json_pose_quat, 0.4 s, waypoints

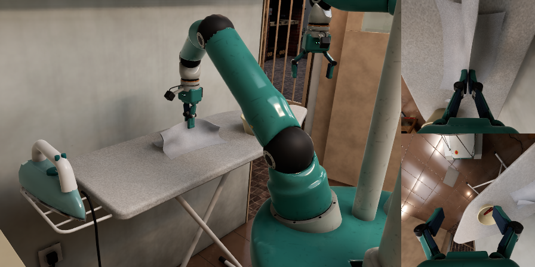R 435 57 1140, 0 0 -100, 0 100 0, 96. L 505 438 950, 0 0 -100, 71 71 0, 2. Camera -657 382 1386, 93 1 -38, 2 -100 2
{"right": {"position": [0.435, 0.057, 1.140], "rotation": [0.000, 0.000, -1.000, 0.000], "gripper": 0.096}, "left": {"position": [0.505, 0.438, 0.950], "rotation": [0.000, 0.384, 0.923, 0.001], "gripper": 0.002}}

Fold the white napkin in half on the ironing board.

{"right": {"position": [0.435, 0.057, 1.139]}, "left": {"position": [0.517, 0.451, 0.984], "rotation": [0.000, 0.384, 0.923, 0.000], "gripper": 0.005}}
